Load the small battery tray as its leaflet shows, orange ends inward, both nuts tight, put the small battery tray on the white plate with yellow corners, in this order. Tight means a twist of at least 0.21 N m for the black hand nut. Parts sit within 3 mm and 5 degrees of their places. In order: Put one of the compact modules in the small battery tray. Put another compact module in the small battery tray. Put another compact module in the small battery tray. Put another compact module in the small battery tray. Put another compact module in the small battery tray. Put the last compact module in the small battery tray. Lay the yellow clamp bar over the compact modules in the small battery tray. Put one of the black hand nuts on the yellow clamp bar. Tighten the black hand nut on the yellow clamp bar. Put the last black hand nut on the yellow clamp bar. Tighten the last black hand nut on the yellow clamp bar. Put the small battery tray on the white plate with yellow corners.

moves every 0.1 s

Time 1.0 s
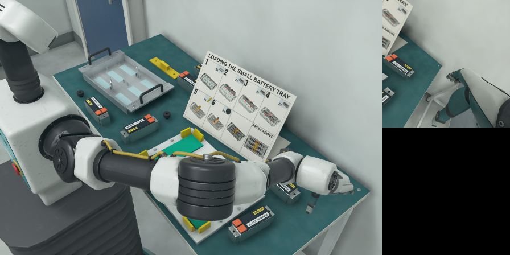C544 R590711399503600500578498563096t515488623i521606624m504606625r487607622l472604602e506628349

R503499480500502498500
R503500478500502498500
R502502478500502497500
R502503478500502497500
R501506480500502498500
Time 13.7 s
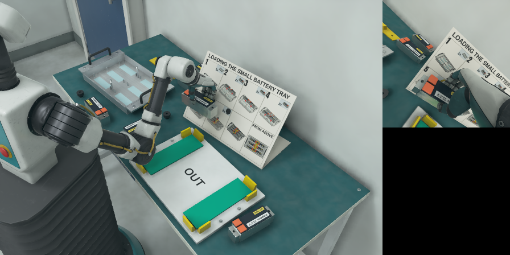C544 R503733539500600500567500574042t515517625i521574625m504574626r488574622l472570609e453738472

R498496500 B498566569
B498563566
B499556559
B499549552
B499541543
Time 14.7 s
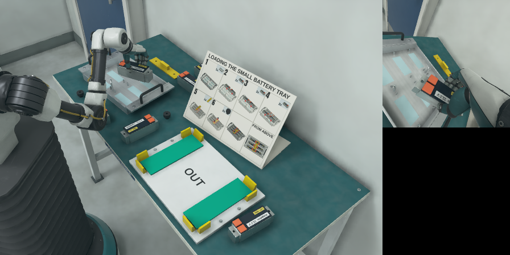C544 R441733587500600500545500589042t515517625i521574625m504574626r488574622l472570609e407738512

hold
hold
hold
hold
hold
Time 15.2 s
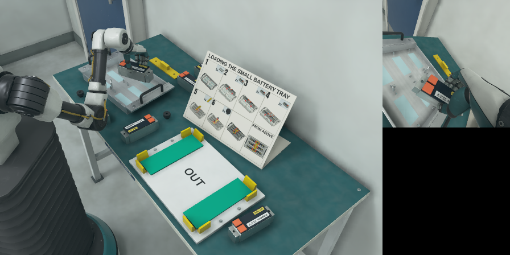C544 R441733587500600500545500589042t515517625i521574625m504574626r488574622l472570609e406738512

hold
hold
hold
R502496506500503500500
R507496514500507500500
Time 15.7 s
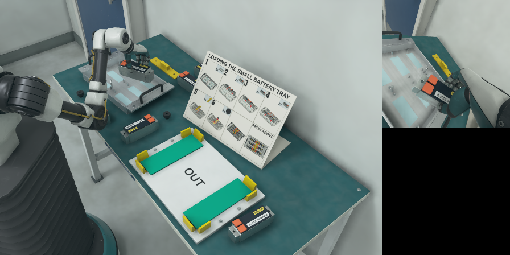C544 R442733588500600500547500588042t515517625i521574625m504574626r488574622l472570609e406737512

R511496520501510500500
R512497522501511500500
R513499523501511500500
R513500523501511500500
R512503522501511500500
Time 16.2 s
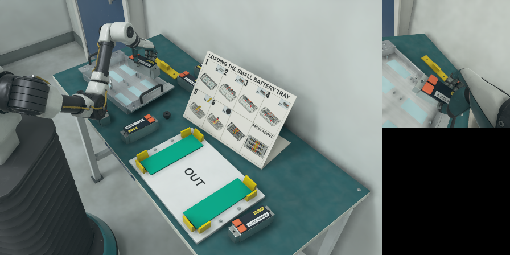C544 R449734600499600501563500578042t515517625i521574625m504574626r488574622l472570609e406731520

R512506521501511500500
R510511518501509499500
R507513513501507499500
R503511507501504500500
R501507503501502500500
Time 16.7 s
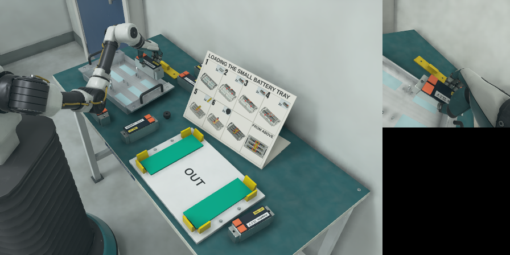C544 R454741607499600502572500569042t515517625i521574625m504574626r488574622l472570609e405727524

R500503500
R499500499
hold
hold
hold
R494497496500501499500
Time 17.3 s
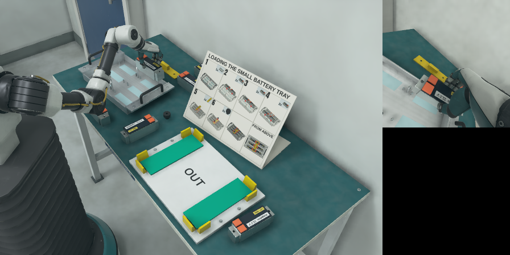C544 R454743607499600502572499569042t515517625i521574625m504574626r488574622l472570609e405728524

R491499494t501531491m500488496r500494498
R492505495
R496510498
R498515499t501532491i499483496m501489496r500496499
R499518499
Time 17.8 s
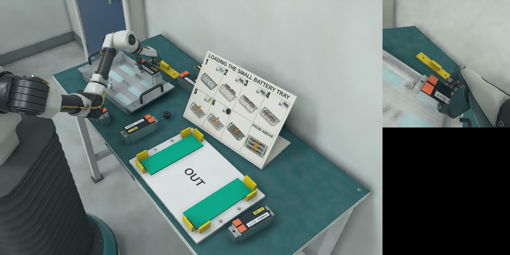C544 R452749606500600502573499569042t515517624i521574625m504574625r487574622l472570609e402731521

R499517499
R499513499
R499509499
R498507498
R499505499
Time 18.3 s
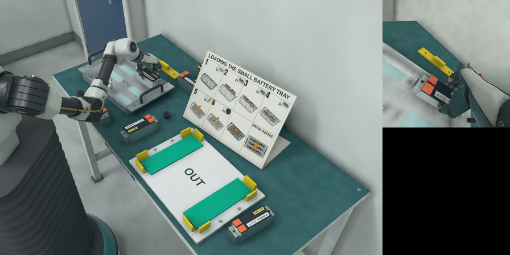C544 R452757606500600502573499569042t515517624i520574625m504574625r487574622l472570609e402734519

R499504499
R499505499
R499504499
R499503499
R499502499
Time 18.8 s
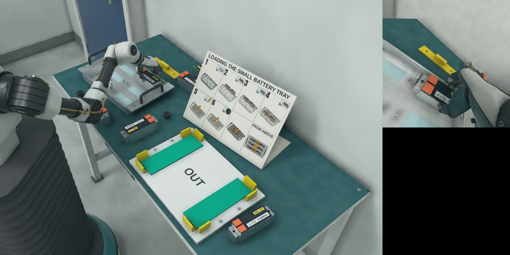C544 R452761606500600502573499569042t515517624i520574625m504574625r487574622l472570609e401734518

R499502499
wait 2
R499503498t500517497i500491498m500494498r500498500
R499502498t500501500i500500501m500500501r500500501
R499501498t500498500i500502500m500502500r500502500l500502500
R499500498500500500500t500496500i500504500m500504500r500504500l500505500
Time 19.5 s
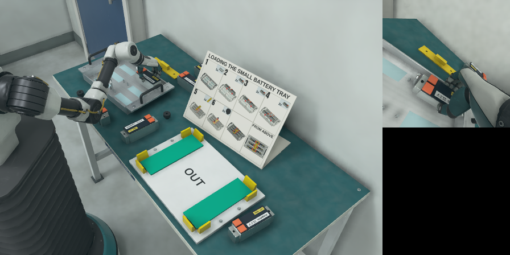C544 R452761606500600502573498569046t515515625i521575626m504575626r487575622l473570609e401734518

R499498498t500492499i500509499m500509499r500509499l500513500
R498495498t500494500r500507500l499514500
R498491498t500498500i500504500m500504500l500510499
R499487496500501500500t500502500l500503499
R502479490500504500500
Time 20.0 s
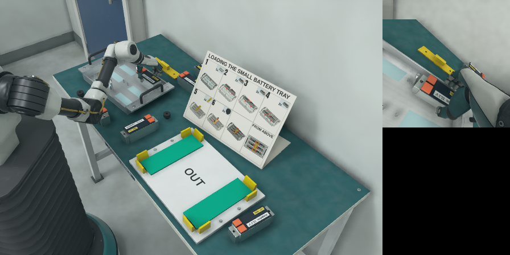C544 R452759606500600502573499568060t515509624i521584625m504584625r487583622l472586609e402734518

R504473482500507500500
R507471469500511500500
R510474457499515500500
R512479449499518500500
R513486445499520500500
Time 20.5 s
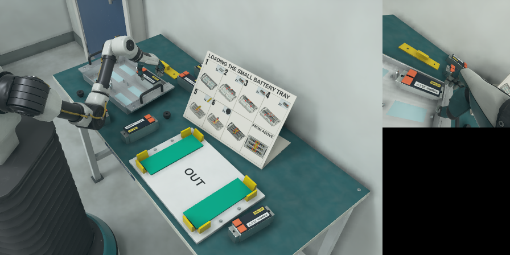C544 R456747589500600502586498551058t515510624i521583625m504583625r487583622l472585609e405738512

R514492443499520500500
R514497443498520500500
R514503443498521501500
R513509446499520501500
R510516460499515500500
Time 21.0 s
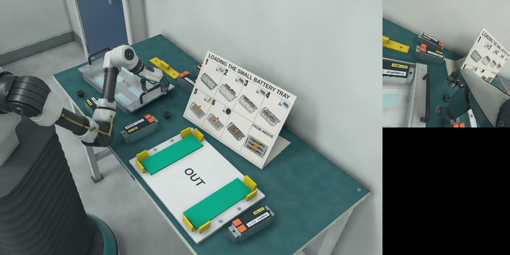C544 R463747561500600501598500519058t515510624i521583625m504583625r487583622l472585609e414744494

R506519476499508500500
R502514490499504500500
hold
hold
hold
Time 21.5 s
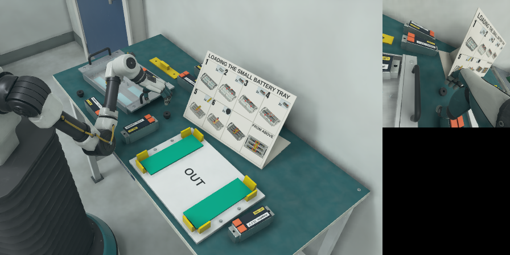C544 R465753554500600500599499510058t515510624i521583625m504583625r487583622l472585609e416746487

hold
B500499497
B500497489
B499493477
B498489464
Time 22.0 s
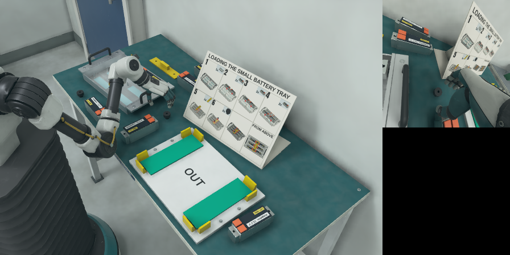C544 R470753548501600500600499506058t515510624i521583625m504583625r487583622l472585609e418746484

R500499498 B498485452
B497482442
B497479434
B497478429
B496477424
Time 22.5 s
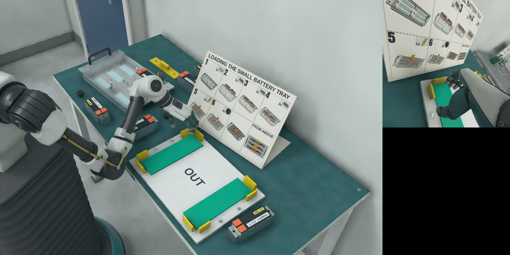C544 R495753510500600500598500483058t515510624i521583625m504583625r487583622l472585609e428746462

B495476422
B496476421
B496476424
B496478429
B497480436
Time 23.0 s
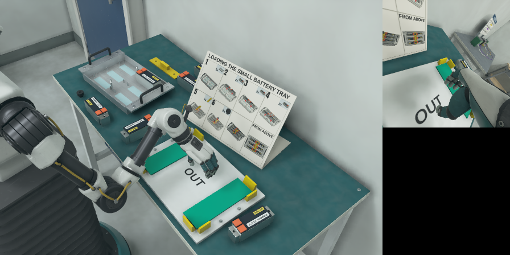C544 R510753459500600500590500456058t515510624i521583625m504583625r487583622l472585609e433746431

B498483445
B498486454
B498490466
B499494479
B500497491
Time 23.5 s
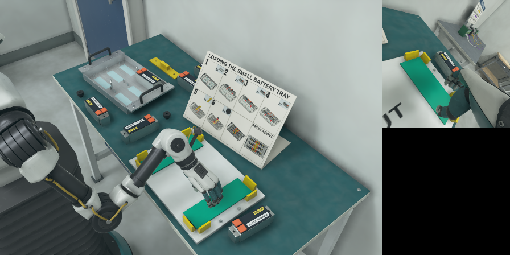C544 R513753434500600500583500445058t515510624i521583625m504583625r487583622l472585609e432746415

hold
hold
hold
hold
hold
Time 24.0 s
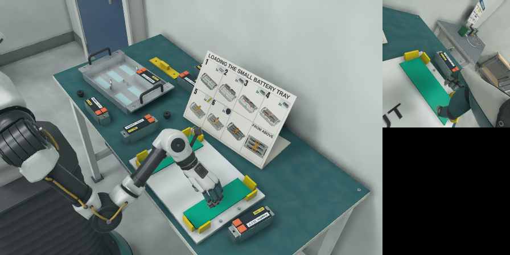C544 R513753435500600500583500445058t515510624i521583625m504583625r487583622l472585609e432746414

hold
hold
R507497496500503500500
R517497491500507500500
R530497484500511500500
R538498479500514500500
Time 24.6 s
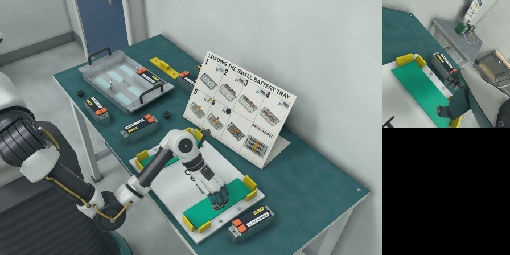C544 R519753431500600500578500438058t515510624i521583625m504583625r487583622l472585609e437743413

R545498476500516500500
R547497476500517499500
R544497477500517499500
R538497479500515499500
R529497483499511499500
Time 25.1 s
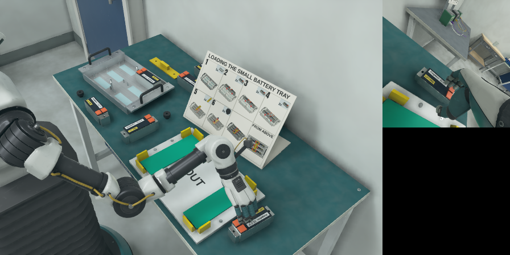C544 R542753419499600500558501419058t515510624i521583625m504583625r487583622l472585609e453729418

R519498489499507499500
R511498494500504499500
R506498497500503499500
hold
hold
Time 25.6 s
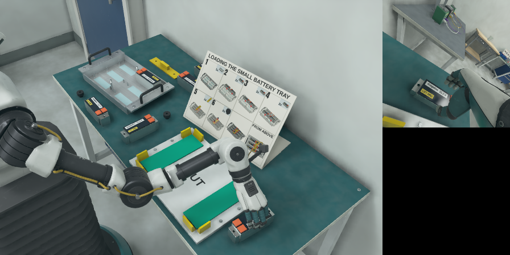C544 R548752415500600500551500414058t515510624i521583625m504583625r487583622l472585609e458724421

hold
R499505499t500497500i500503500m500503500r500504500l501503501
R499512498
R499517499l500502500
R499516500
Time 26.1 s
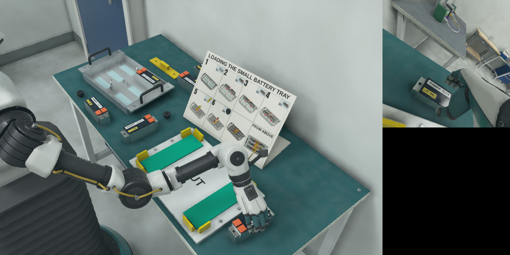C544 R549757415500600500551500414063t515508624i521586625m504586625r487587622l473588610e457725421

R498513500l499502499
R498508500
R498503500
R499500500l499504499
R499499500
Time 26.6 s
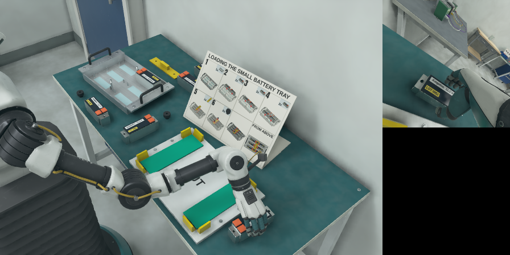C544 R549762415500600500551500414064t515507624i521586625m504586625r487587622l472588609e456726421

hold
Rl501500500
Rl500499500
Rl500499500
Rt500513500i500488500m500488500r500488500l500490500
hold
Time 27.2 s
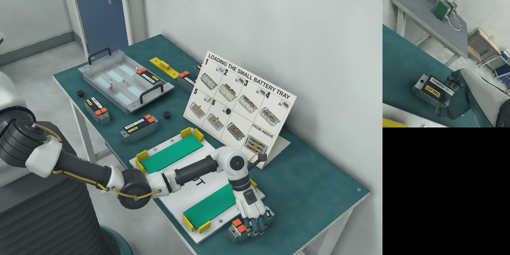C544 R549762415500600500551500414058t515510624i521583626m504583625r487584622l473585610e456726421

Rt500512500i500488500m500488500r500488500l500493499
Rt500501500i501500500m500501500r500495500l500495499
Rt501512498i500495499m500499499
Rt502525494i500490497m500496498r500496499
Rt503532492i499486497m500493498r501495499
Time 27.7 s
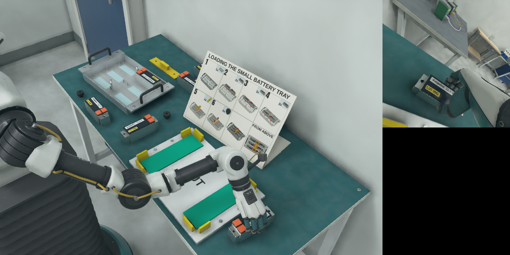C544 R549762415500600500551500414043t515517624i521575625m504575625r487575622l473575609e456726421

Rt502530492
R499495500t503532491i499483496m500491498l500497500
R499492500
R498483501l500498500
R497471503500499499500
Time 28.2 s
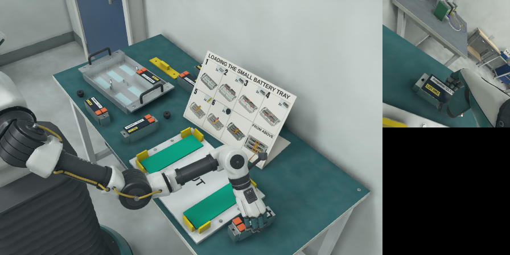C544 R549761415500600500551500414042t517518624i520575625m504575625r488574622l473573609e457726421

R494459508500497499500
R490451515500494499500t500531491r500495499l500498500
R485450523500490500500
R481455529500486500500
R478463534500484500500
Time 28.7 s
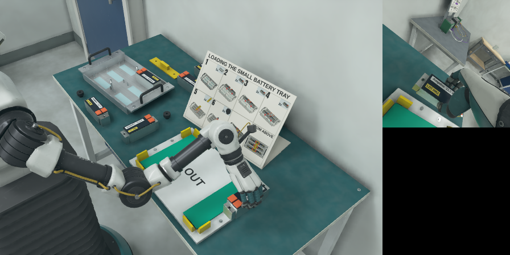C544 R544740424501600500562500422042t517518624i520575625m504575625r487574622l473572609e457725423

R476469538500483500500
R475475540500482501500
R475479541500481500500t499531491
R475483540500481500500
R475486540500482500500
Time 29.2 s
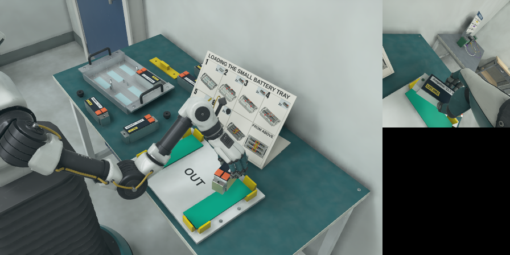C544 R531729446501600500585499448042t516517624i520575625m504575625r487574622l473572609e452729433

R475488540500482500500
R475490541500481500500
R475492540500481500500t498531491
R474493540501481500500
R476494537501483500500
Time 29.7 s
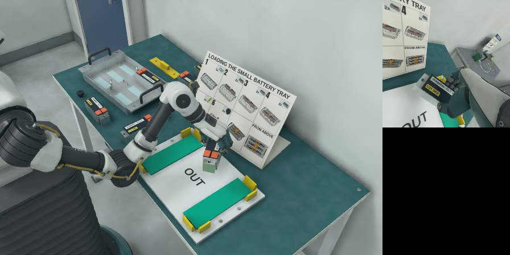C544 R519726466501600500598499478042t515517624i520575625m504575625r487574622l473572609e443733446

R480495531500486500500
R487496521500491500500
hold
R497496501
R498496499
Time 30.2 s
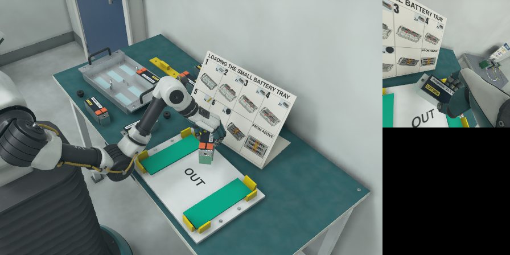C544 R515726473501600500599499489042t515517624i520575625m504575625r487574622l473572609e438733453

R498496500
hold
B501502505
Rt498531491i501483497m501492498 B503506515
B505511527
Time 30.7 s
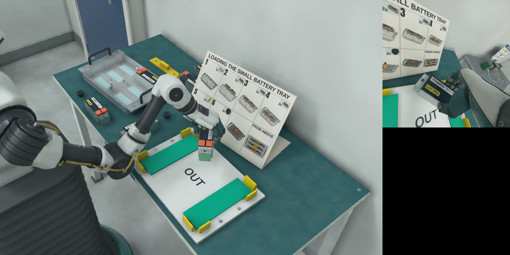C544 R514726479501600501600499491042t515517624i521575625m504575625r487574622l473573609e438733455

B507516538
B509520548
B510523556
B511526564
B512529570
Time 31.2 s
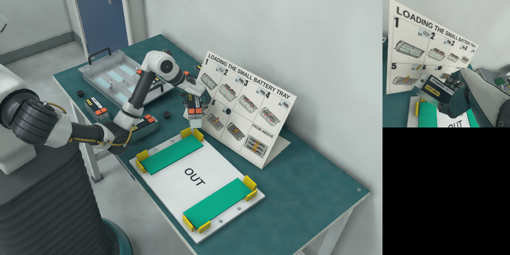C544 R502726522501600501599499512042t515517624i521574626m504575625r487574622l473573609e432733481

B513531576
B513532578
B513533580
B513533580
B513533581
